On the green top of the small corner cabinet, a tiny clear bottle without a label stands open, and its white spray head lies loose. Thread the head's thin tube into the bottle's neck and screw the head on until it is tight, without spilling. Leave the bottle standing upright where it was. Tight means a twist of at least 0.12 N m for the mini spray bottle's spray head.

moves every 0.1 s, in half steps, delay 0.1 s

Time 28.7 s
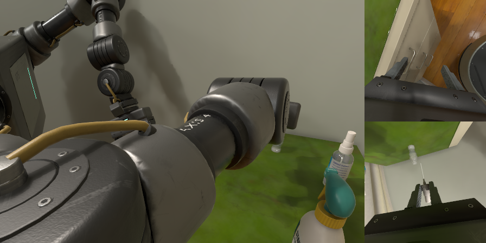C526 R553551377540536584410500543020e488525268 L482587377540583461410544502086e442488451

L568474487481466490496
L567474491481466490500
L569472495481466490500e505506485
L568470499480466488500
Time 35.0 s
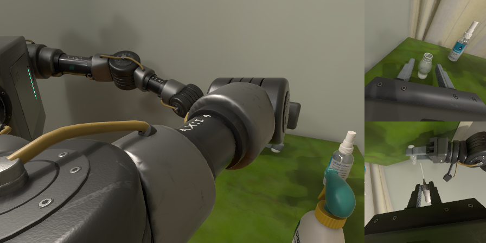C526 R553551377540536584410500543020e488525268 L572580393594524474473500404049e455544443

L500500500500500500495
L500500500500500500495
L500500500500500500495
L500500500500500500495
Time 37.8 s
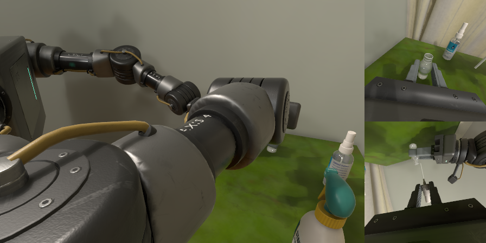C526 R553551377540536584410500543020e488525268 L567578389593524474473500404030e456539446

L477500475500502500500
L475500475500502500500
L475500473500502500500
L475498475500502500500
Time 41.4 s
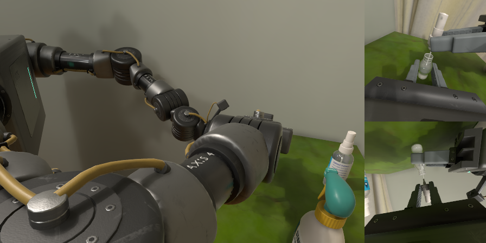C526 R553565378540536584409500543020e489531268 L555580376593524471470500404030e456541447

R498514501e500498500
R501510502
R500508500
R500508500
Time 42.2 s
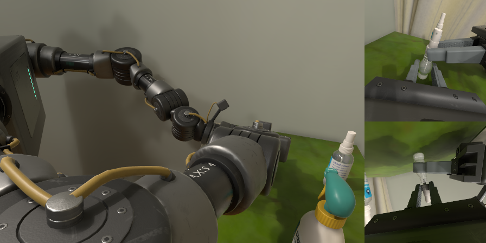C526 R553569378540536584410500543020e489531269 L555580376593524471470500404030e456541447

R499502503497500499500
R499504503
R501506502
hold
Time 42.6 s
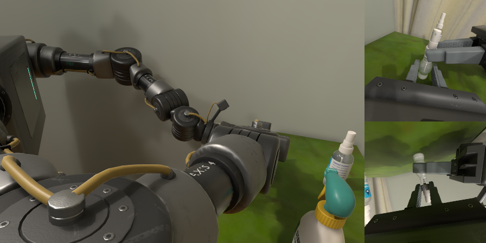C526 R553569378540537584410501543020e489531269 L555580376593524471470500404030e456541447

R500502500 L500500500
R498502501
hold
R500504500
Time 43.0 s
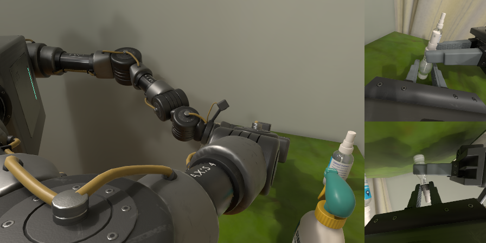C526 R553570378540537584410501543020e489531269 L555580376593524471470500404030e456541447

R501504502
R501506502
R501506502
R500508500
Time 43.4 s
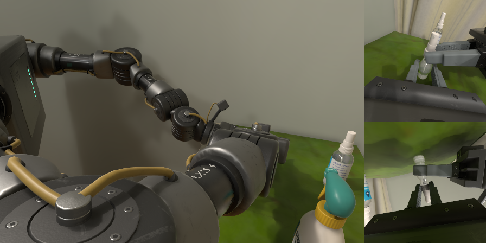C526 R553570378540537584410501543020e490532269 L555581376593524471470500404030e456541447

R500510500
R500512500
hold
hold
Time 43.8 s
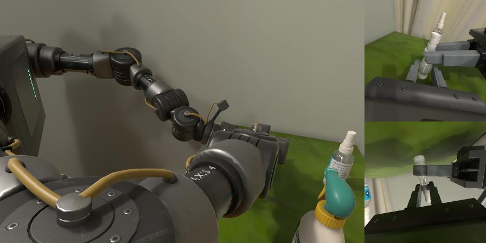C526 R553571378540536584410501543020e490532269 L555581376593524471471500404030e456541447

R500510500
R499506498
hold
R500504496
hold
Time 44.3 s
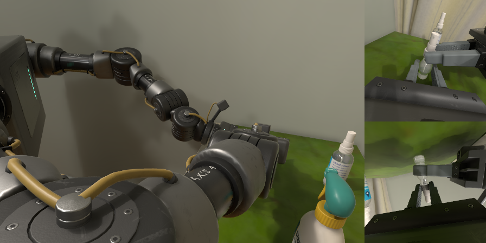C526 R553570378540537584409501542020e489532269 L555581376593524471470500404030e456541447

hold
R500502500
hold
hold
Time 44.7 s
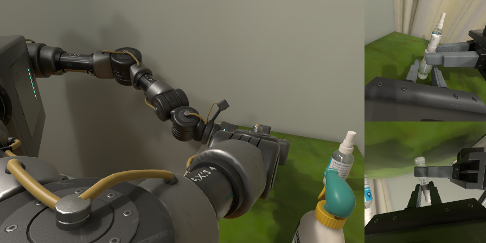C526 R553571378540537584410501543020e489532269 L555580376593524471470500404030e456541447

R500500500
hold
R501502502
R501504502
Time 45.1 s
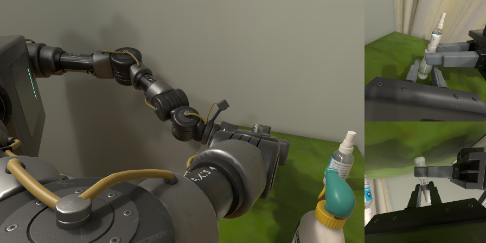C526 R553571378540537584410501543020e489532269 L555580376593524471470500404030e456541447

R500504500
R500504500
hold
hold
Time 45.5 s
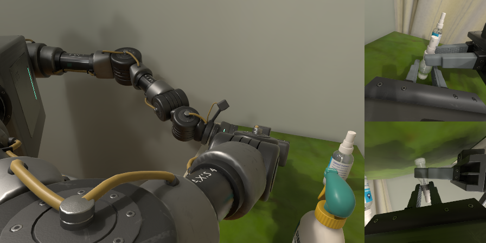C526 R553572378540537584409501543020e490532269 L555581376593524471470500404030e456541447

R500502500500500500522
hold
hold
hold
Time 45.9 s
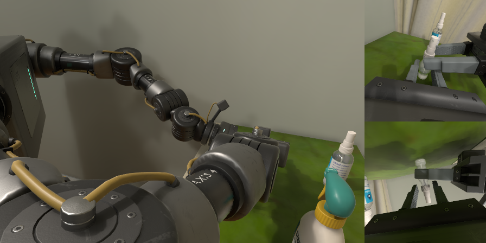C526 R553572378540537584409501543042e490532269 L555580376593524471470500404030e456541447

R500498500496500501500
R500498500493500503500
R500498500485500506500
R500500500478500509500
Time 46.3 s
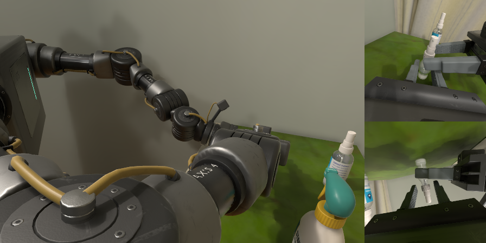C526 R553572378539542582409501543042e490531270 L555580376593524471470500404030e456541447

R500498500471500513500
R498498501465500516500
R498496501464500518500
R497496499463502516500e523436558
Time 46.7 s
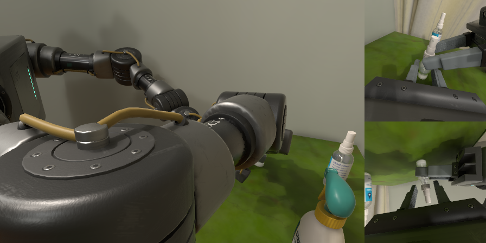C526 R553572378534561571409501542042e494522277 L555580376593524471470500404030e456541447

R499498498462500517500
R499498498462498517500
R500500500462498517500
R498500501462496517500
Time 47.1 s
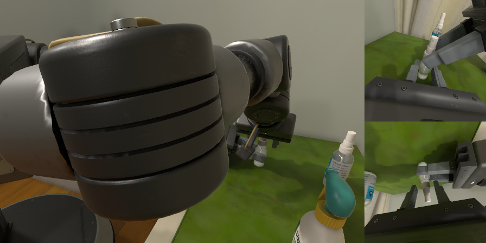C526 R553572377525580554409501541042e498510290 L555580376593524471470500404030e456541447

R498500501462492517500
R500498500463488516500
R500500500463484515500
R500500500464480512500
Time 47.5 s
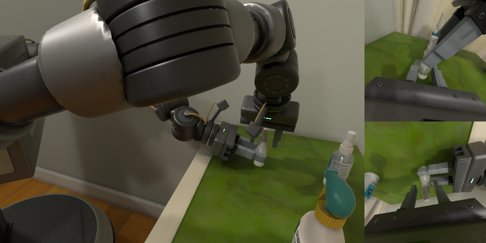C526 R553572377513593534406500535042e501501308 L555580376593524471470500404030e456541447

R498500501465476509500
R497500499469474508500
R499502498470470505500
R500502500474466504500
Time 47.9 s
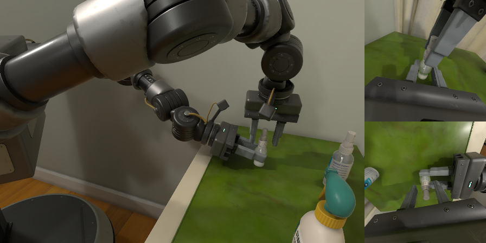C526 R553572377503599515402500518042e501496328 L555580376593524471470500404030e456541447

R500502500477464502500
R498500501481462501500
R498500501487460499500
R498500501491458499500
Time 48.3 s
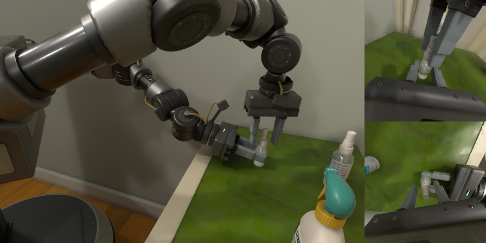C526 R553572377500600502400500492042e499495341 L555580376593524471470500404030e456541447

R499500498496452500500
R499500498497440499500e500500504
R500500500500422500500
R501500502500406500500e500502500
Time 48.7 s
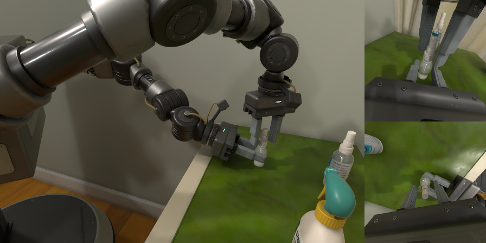C526 R553572377500600500411500454042e499494343 L555580376593524471470500404030e456541447

R500500500500396500500e500500500
R499498503500392500500e500502500
R500500500500390500500e502504499
R500500500500390500500e501504497
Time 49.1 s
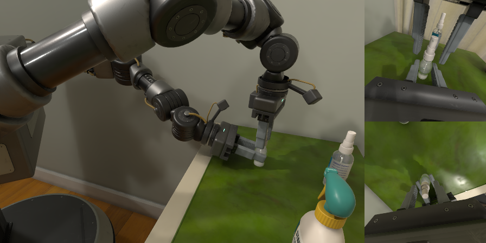C526 R553572377500600500462500407042e499494343 L555580376593524471470500404030e456541447

R502500499500390500500
R500500500500390500500e499500496
R500500500500390500500e501502497
R498500501500392500500e501502497
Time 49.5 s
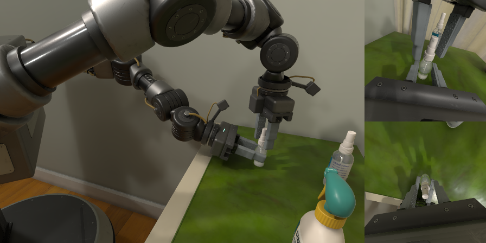C526 R553572377500600500534500406042e499494343 L555580376593524471470500404030e456541447

R500500500500392500500e499498503
R498498501500390500500e500500500
R500498500500390500500e500500500
R500498500500390500500e499500498
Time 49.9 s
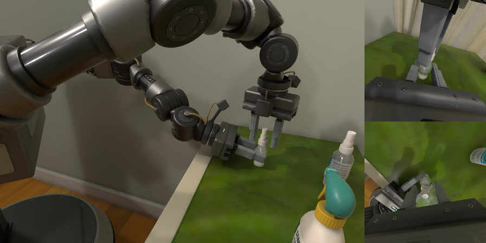C526 R553572377500600500588500453042e499494343 L555580376593524471470500404030e456541447

R498500501500392500500
R498498501500390500500e500500500
R500500500500394500500
R500500500500402500500e502502499
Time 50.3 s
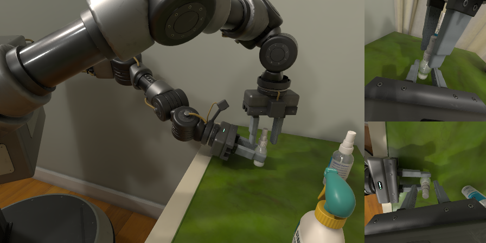C526 R553572377500600500597500523042e498494343 L555580376593524471470500404030e456541447

R500500500500418500500
R499498503500438500500
R499500503500460500500
hold
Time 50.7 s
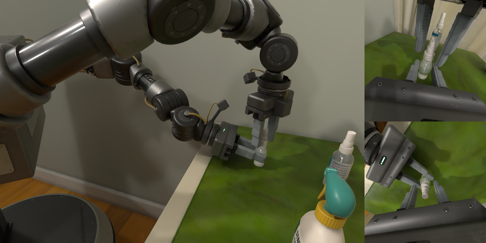C526 R553572377500600500577500563042e498493343 L555580376593524471470500404030e456541447

R500500500
R499498498500500500500
R500498500
R500500500
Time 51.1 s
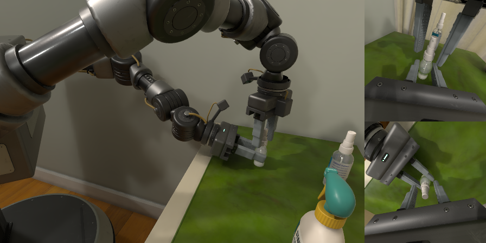C526 R553572377500600500576500565042e498493343 L555580376593524471470500404030e456541447

R500504500
R502506499
hold
hold
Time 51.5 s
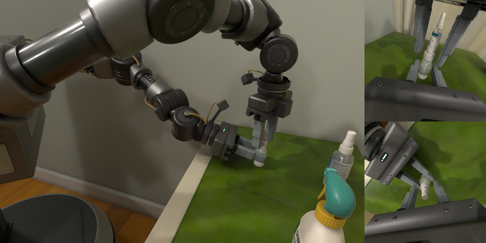C526 R553573377500600500576500565042e498493343 L555580376593524471470500404030e456541447

hold
R500498500500500500497
hold
hold
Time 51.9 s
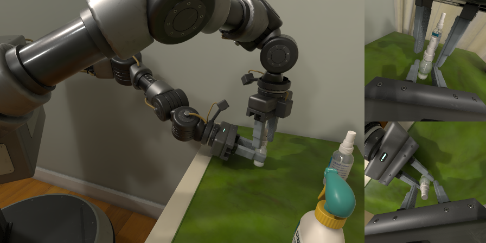C526 R553573377500600500576500565039e498493343 L555580376593524471470500404030e456541447

R500500500500500500497
hold
R500500500500500500497
hold
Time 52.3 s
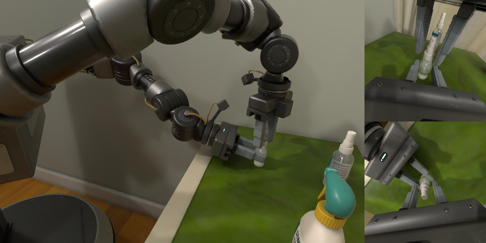C526 R553573377500600500576500565033e498493343 L555580376593524471470500404030e456541447

R498500501500500500497
hold
R500500500500500500497
hold
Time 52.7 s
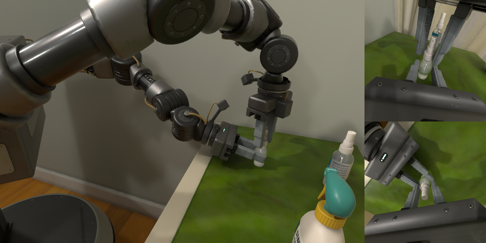C526 R553573377500600500576500565027e498493343 L555580376593524471470500404030e456541447

R500498500500500500497
hold
R500498500500500500497
R500500500
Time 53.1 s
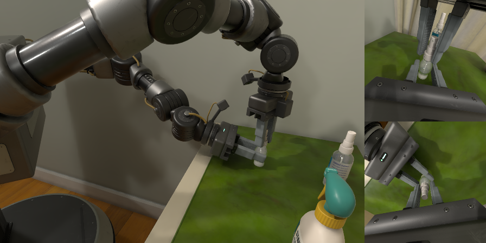C526 R553573377500600500576500565022e498493343 L555580376593524471471500404030e456541447

R500500500500500500497
hold
R500500500500500500497
hold
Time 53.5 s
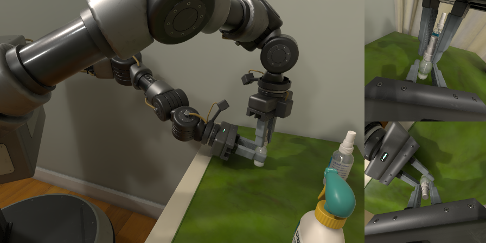C526 R553573377500600500576500565021e498493343 L555580376593524471471500404030e456541447

hold
R500500500500512500500
R500500500500526500500
R500498500500544500500
